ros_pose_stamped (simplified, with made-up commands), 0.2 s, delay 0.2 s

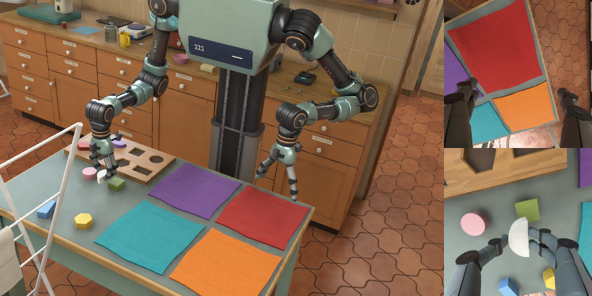R 375 -288 896, 1 1 -100, 18 98 1, 28, tips 0 -22 145, 12 22 146, -12 23 146. L 250 295 999, 11 0 -99, 42 91 5, 126, tips 0 75 145, 12 -74 147, -12 -74 147. Base. Camera 1385 583 1811, -79 -34 -52, -44 89 9
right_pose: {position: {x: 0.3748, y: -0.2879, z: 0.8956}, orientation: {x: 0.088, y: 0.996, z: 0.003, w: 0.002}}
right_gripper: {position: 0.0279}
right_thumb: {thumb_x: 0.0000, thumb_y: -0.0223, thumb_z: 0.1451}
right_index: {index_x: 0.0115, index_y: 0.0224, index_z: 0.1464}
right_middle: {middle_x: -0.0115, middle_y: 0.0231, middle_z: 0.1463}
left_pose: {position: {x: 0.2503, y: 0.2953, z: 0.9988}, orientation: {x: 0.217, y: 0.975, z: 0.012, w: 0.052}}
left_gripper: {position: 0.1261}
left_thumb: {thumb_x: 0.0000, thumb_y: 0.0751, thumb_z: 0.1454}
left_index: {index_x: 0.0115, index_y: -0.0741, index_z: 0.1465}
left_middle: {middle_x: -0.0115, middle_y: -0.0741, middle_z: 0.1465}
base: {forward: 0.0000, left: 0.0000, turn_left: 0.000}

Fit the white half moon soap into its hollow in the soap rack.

right_pose: {position: {x: 0.3074, y: -0.3466, z: 0.8937}, orientation: {x: 0.050, y: 0.999, z: 0.001, w: 0.002}}
right_gripper: {position: 0.0131}
right_thumb: {thumb_x: 0.0000, thumb_y: -0.0102, thumb_z: 0.1414}
right_index: {index_x: 0.0115, index_y: 0.0125, index_z: 0.1437}
right_middle: {middle_x: -0.0115, middle_y: 0.0137, middle_z: 0.1435}
left_pose: {position: {x: 0.2502, y: 0.2954, z: 0.9988}, orientation: {x: 0.217, y: 0.975, z: 0.012, w: 0.052}}
base: {forward: 0.0002, left: 0.0001, turn_left: 0.000}
